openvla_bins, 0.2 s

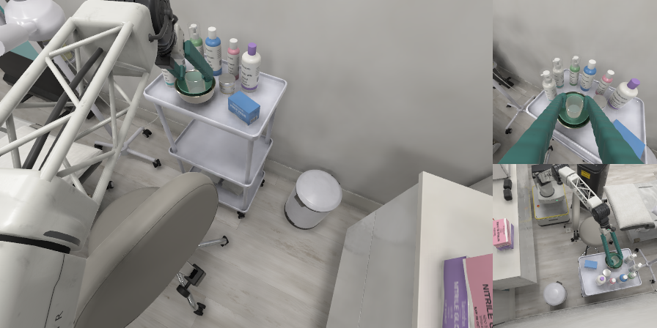R -177 -306 752, -1 -17 99, 100 5 2, 61. Camera 1436, 5 -52 -85

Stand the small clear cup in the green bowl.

128 130 132 128 128 128 69
